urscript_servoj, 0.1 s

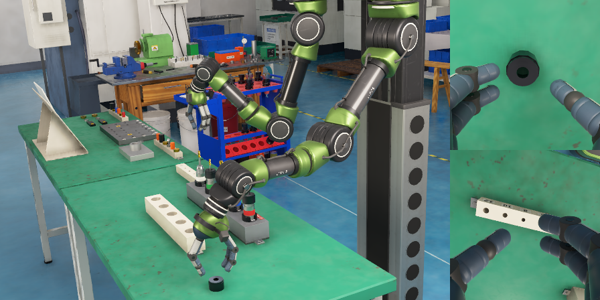R joints 31 11 127 -25 -104 -154, 424 -474 202, 0 0 -100, -34 94 0, 26, tips 0 -22 145, 12 21 147, -12 21 146. L joints 12 41 53 13 -56 159, 758 343 61, 0 0 -100, 100 -9 0, 48, tips 0 33 146, 12 -32 147, -12 -32 147. Torso joints 666. Base. Camera 1300 1588 781, -41 -86 -29, -89 45 -6
servoj([0.5340, 0.1952, 2.2136, -0.4324, -1.8073, -2.6825]) # right
rq_move(202) # right
set_thumb([0.000, -0.022, 0.145]) # right
set_index([0.012, 0.021, 0.147]) # right
set_middle([-0.012, 0.021, 0.146]) # right
servoj([0.2107, 0.7172, 0.9232, 0.2336, -0.9771, 2.7762]) # left
rq_move(159) # left
set_thumb([0.000, 0.033, 0.146]) # left
set_index([0.012, -0.032, 0.147]) # left
set_middle([-0.012, -0.032, 0.147]) # left
set_torso([0.666])
set_base([0.000, 0.000, 0.0000])

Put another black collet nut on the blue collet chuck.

rq_move(201) # right
servoj([0.2106, 0.7189, 0.8720, 0.2420, -0.9289, 2.7620]) # left
rq_move(162) # left
set_thumb([0.000, 0.032, 0.146]) # left
set_index([0.012, -0.031, 0.147]) # left
set_middle([-0.012, -0.031, 0.147]) # left
set_base([0.000, 0.000, -0.0002])
